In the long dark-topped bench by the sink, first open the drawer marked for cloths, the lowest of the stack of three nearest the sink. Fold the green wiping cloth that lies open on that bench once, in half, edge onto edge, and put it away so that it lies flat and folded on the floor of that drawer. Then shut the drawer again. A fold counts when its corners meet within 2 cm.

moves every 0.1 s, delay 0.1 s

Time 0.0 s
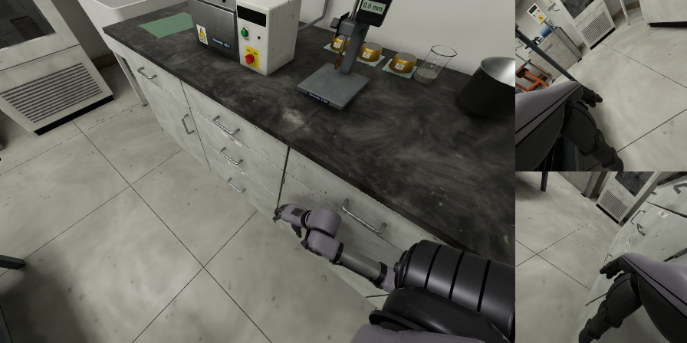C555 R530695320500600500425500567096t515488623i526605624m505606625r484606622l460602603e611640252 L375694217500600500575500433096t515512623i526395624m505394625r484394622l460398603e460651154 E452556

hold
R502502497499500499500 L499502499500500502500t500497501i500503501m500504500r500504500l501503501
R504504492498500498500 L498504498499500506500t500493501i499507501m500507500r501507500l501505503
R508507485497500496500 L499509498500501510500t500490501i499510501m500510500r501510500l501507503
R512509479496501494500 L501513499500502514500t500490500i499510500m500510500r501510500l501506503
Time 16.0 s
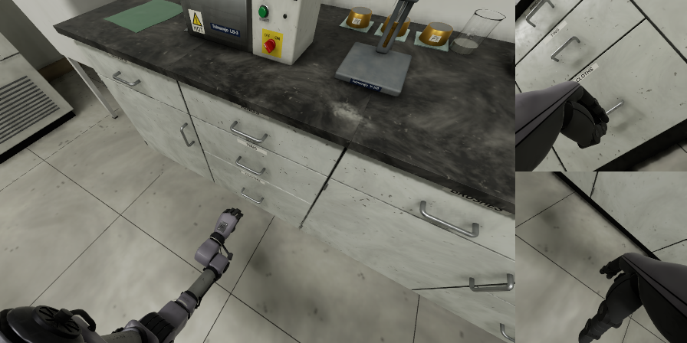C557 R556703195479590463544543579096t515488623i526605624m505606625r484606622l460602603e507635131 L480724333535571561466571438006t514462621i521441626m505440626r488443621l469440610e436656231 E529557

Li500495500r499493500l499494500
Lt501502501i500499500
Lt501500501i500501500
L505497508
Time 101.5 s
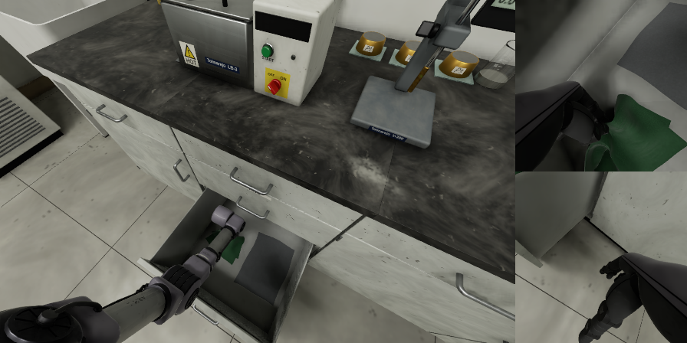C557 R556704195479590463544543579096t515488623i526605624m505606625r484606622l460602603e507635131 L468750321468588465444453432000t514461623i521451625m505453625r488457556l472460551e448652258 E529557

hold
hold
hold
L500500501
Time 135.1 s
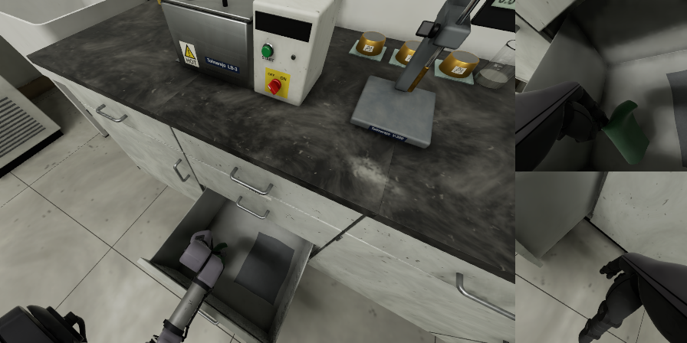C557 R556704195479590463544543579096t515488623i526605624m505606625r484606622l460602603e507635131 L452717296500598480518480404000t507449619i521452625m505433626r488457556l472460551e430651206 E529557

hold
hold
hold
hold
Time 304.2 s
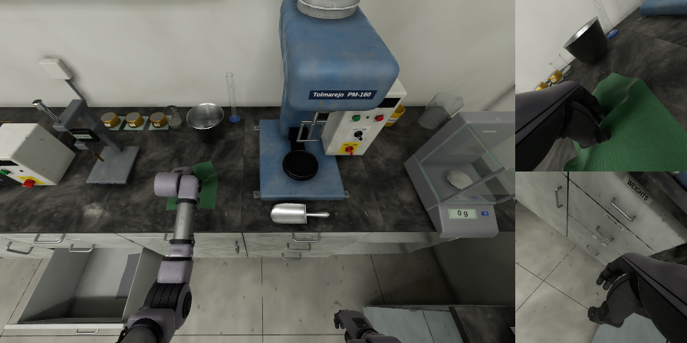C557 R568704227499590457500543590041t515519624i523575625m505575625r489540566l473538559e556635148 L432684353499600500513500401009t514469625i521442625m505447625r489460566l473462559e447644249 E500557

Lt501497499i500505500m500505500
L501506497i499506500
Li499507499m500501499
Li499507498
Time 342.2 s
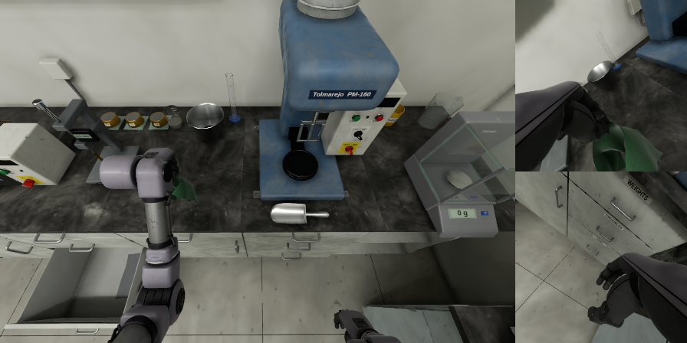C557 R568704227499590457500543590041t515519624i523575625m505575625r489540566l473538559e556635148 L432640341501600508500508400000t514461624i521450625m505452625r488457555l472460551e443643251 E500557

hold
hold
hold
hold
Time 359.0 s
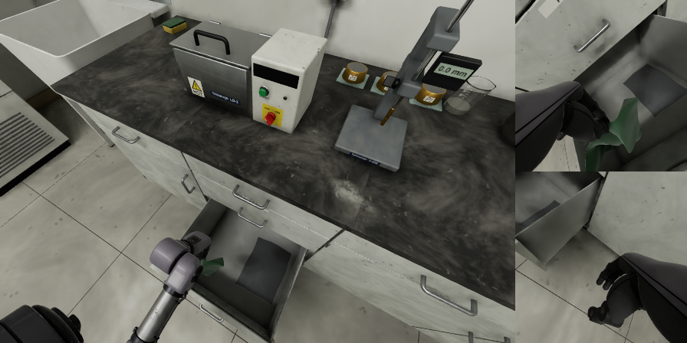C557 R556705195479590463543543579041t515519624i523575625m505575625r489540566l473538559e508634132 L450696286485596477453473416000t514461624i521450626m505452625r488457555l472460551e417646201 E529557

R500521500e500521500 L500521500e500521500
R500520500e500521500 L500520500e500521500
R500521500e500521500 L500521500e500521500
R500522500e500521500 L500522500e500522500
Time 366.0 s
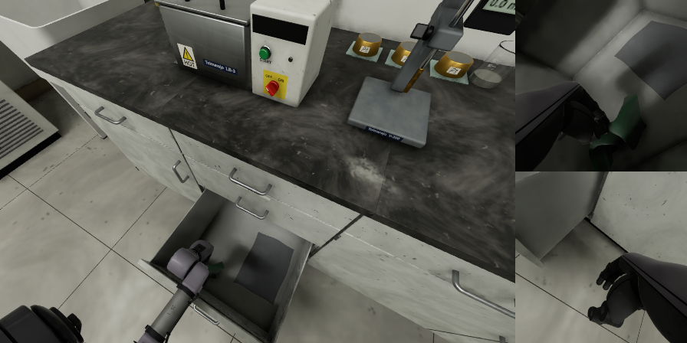C557 R556704195479590463543543579041t515519624i523575625m505575625r489540566l473538559e508635132 L445728286478595478457471415000t514461624i521450625m505452625r488457555l472460551e419649204 E529557

L507515513
L505508509500500499500
hold
hold
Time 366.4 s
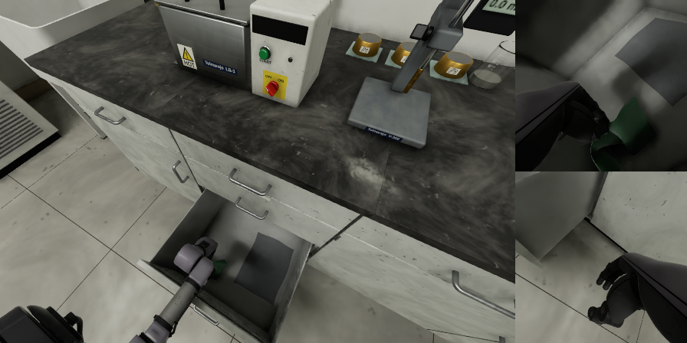C557 R556704196479590463543543579041t515519624i523575625m505575625r489540566l473538559e508635132 L448733291479595478457471415000t514461624i521450625m505452625r488457555l472460551e422651210 E529557

hold
hold
L500500500
hold
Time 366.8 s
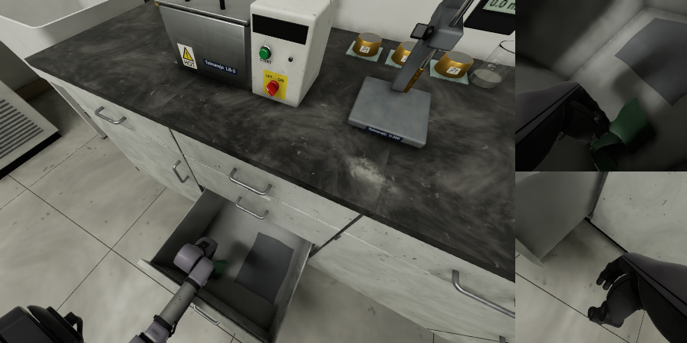C557 R556704195479590463543543579041t515519624i523575625m505575625r489540566l473538559e508635132 L448733291479595478457471415000t514461624i521450625m505452625r488457555l472460551e422651210 E529557

hold
hold
hold
hold
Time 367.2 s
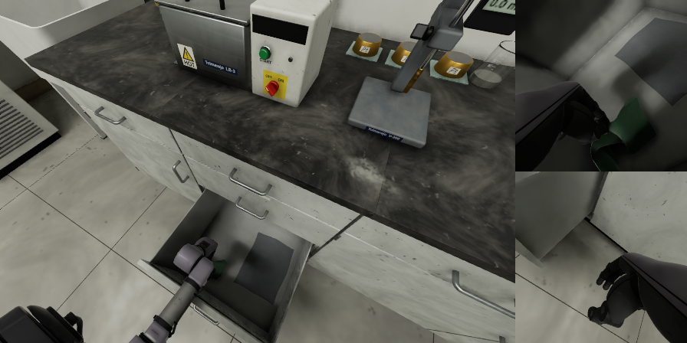C557 R556704195479590463543543579041t515519624i523575625m505575625r489540566l473538559e508635132 L448733290479595478457471415000t514461624i521450625m505452625r488457555l472460551e422651210 E529557

hold
hold
hold
hold
hold
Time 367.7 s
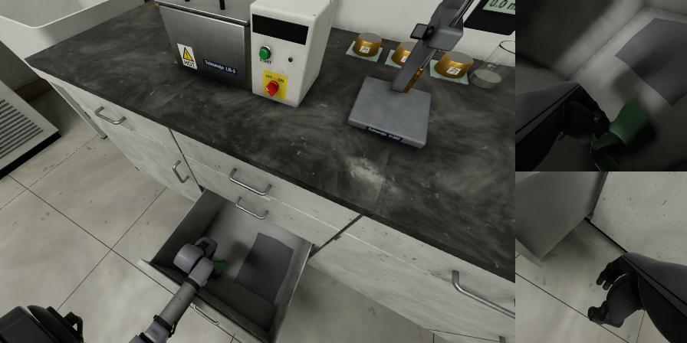C557 R556704195479590463543543579041t515519624i523575625m505575625r489540566l473538559e508635132 L448733290479595478457471415000t514461624i521450625m505452625r488457555l472460551e422651210 E529557

hold
hold
hold
L499489499499496499500
L498478498498492497500
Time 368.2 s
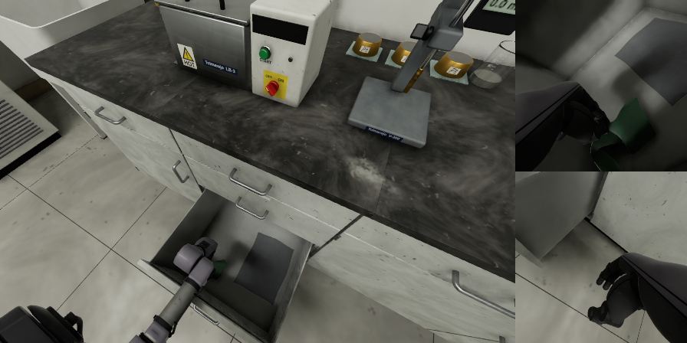C557 R556704195479590463543543579041t515519624i523575625m505575625r489540566l473538559e508635132 L448733290479595478457471415000t514461624i521450625m505452625r488457555l472460551e422651210 E529557

L497473498498490497500
L497475498499490497500
L498483498499489498500
L498493498499488499500
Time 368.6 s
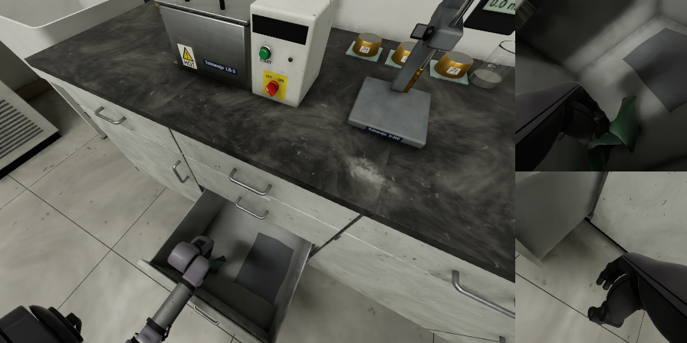C557 R556704195479590463543543579041t515519624i523575625m505575625r489540566l473538559e508635132 L447723289486596474467471410000t514461624i521450625m505452625r488457555l472460551e418649207 E529557

L499498498500488499500
L499499498500489499500
L498500498500489500500
L498500499500489500500
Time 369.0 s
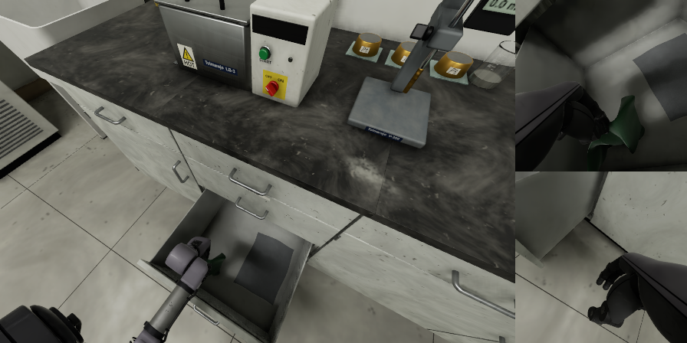C557 R556704195479590463543543579041t515519624i523575625m505575625r489540566l473538559e508635132 L446721289493596472482471406000t514461624i521450625m505452625r488457555l472460551e418649205 E529557

L498500499500489500500
L499500498500489500500
L499500498500489500500
L499499498499488499500
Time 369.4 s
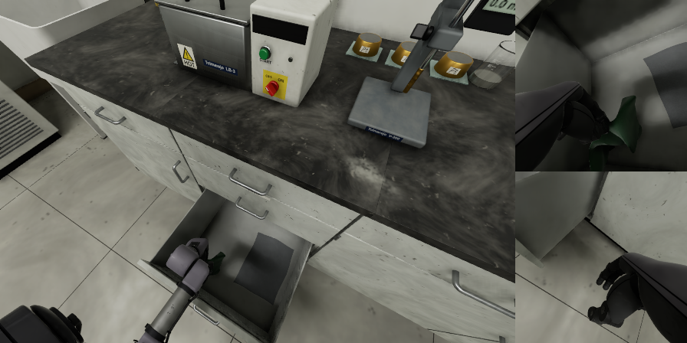C557 R556704195479590463543543579041t515519624i523575625m505575625r489540566l473538559e508635132 L446721288497596471497471404000t515460624i521450626m505453625r488457555l472460551e420649204 E529557

L498499498500488499500
L498499498500489500500
L498500498500489500500
L498500498500489500500
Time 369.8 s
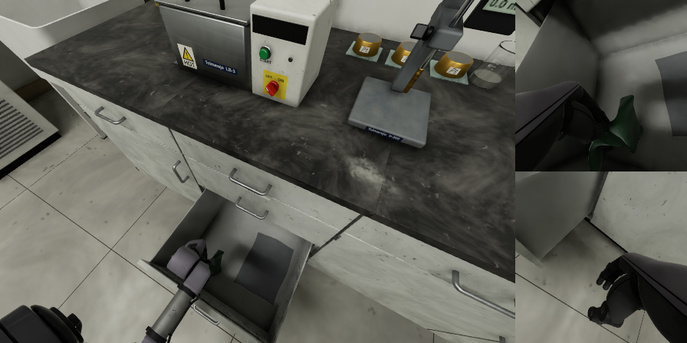C557 R556704195479590463543543579041t515519624i523575625m505575625r489540566l473538559e508635132 L445721287503596471513471405000t515460624i521450626m505453625r488457555l472460551e421648203 E529557

L498500498500490500500
L499499498500491499500
L500499499500494499500
L500500500
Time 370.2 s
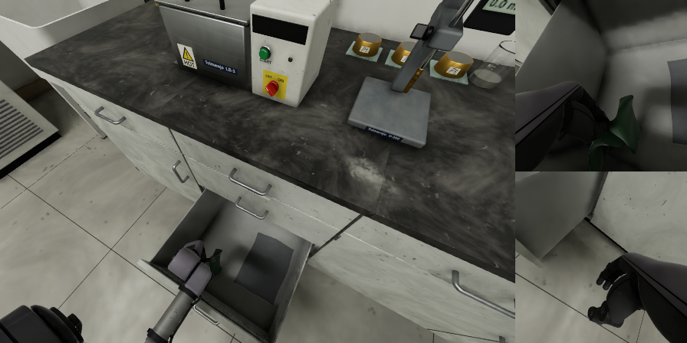C557 R556704195479590463543543579041t515519624i523575625m505575625r489540566l473538559e508635132 L445721286507596471525470408000t515460624i521450626m505453625r488457555l472460551e422648202 E529557

hold
hold
hold
hold
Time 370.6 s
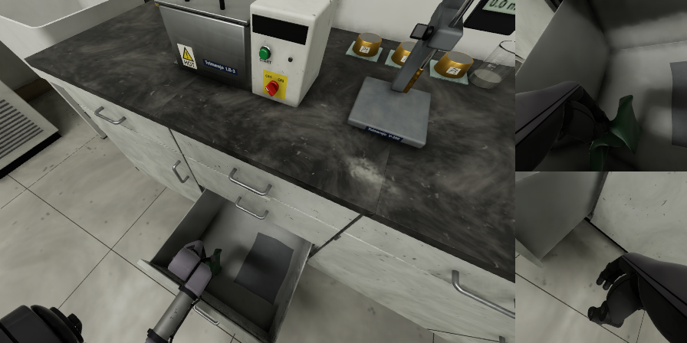C557 R556704195479590463543543579041t515519624i523575625m505575625r489540566l473538559e508635132 L445721286509595472528470409000t515460624i521450626m505453625r488457555l472460551e422648202 E529557

hold
hold
hold
L501510503
L503520506
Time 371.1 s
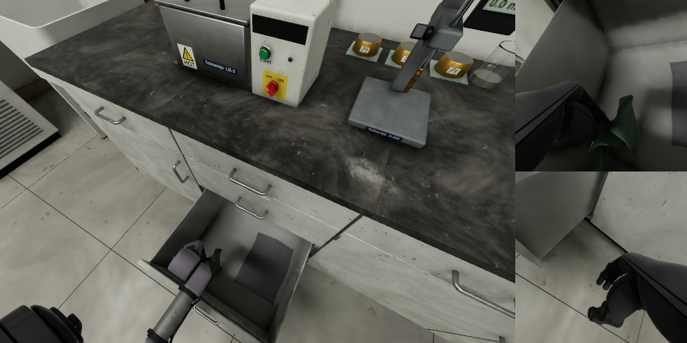C557 R556704195479590463543543579041t515519624i523575625m505575625r489540566l473538559e508635132 L445721286509595472528470409000t515460624i521450626m505453625r488457555l472460551e422648202 E529557

L507522511500501500500
L509519515501502501500
L511516519501503501500
L512515520501504500500
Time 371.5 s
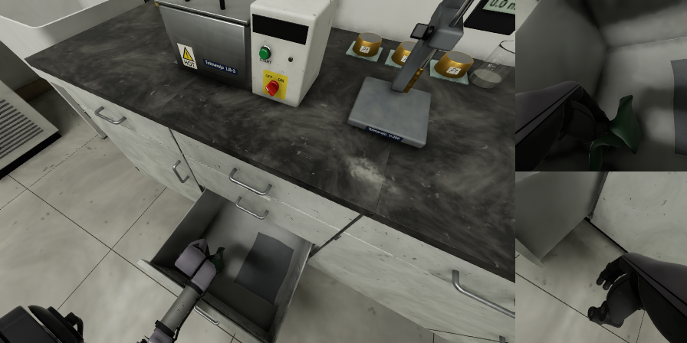C557 R556704195479590463543543579041t515519624i523575625m505575625r489540566l473538559e508635132 L447729290508596472527471408000t515460624i521450626m505453625r488457555l472460551e425651207 E529557

L511513521501504500500
L511513521501504500500
L511512520501503500500
L510511517501503500500
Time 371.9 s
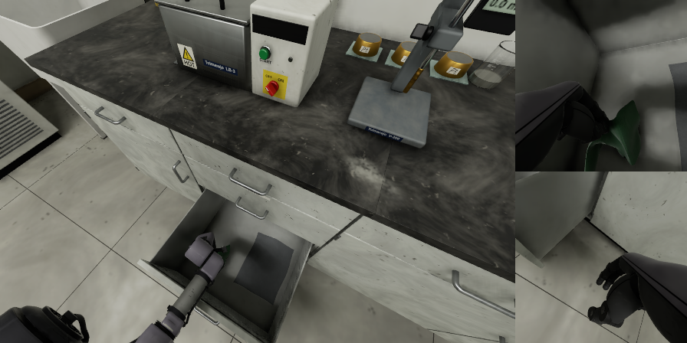C557 R556704195479590463543543579041t515519624i523575625m505575625r489540566l473538559e508635132 L452735299506596472522472407000t515460624i521450626m505453625r488457555l472460551e429654217 E529557

L506507510
L502502503
hold
L499500499
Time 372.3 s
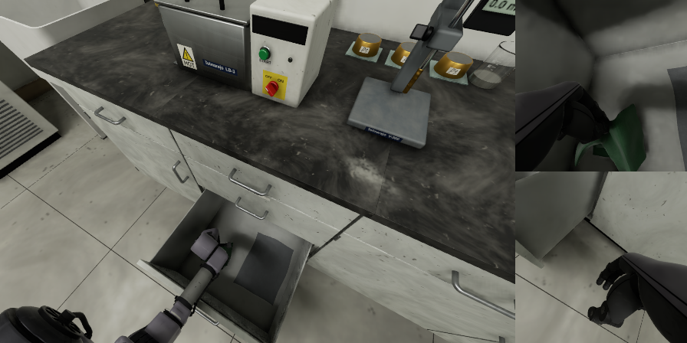C557 R556704196479590463543543579041t515519624i523575625m505575625r489540566l473538559e508635132 L455738304505596473519472406000t515460624i521450626m505453625r488457555l472460551e432655222 E529557

hold
hold
hold
hold
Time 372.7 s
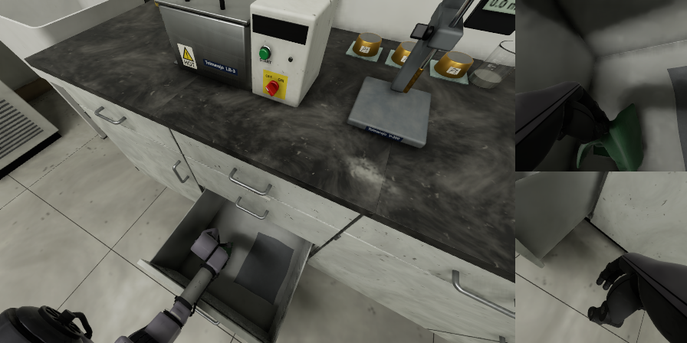C557 R556704195479590463543543579041t515519624i523575625m505575625r489540566l473538559e508635132 L455738304505596473519472406000t515460624i521450626m505453625r488457555l472460551e432655222 E529557

hold
hold
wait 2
L498486497499503500500
L497472494499506500500
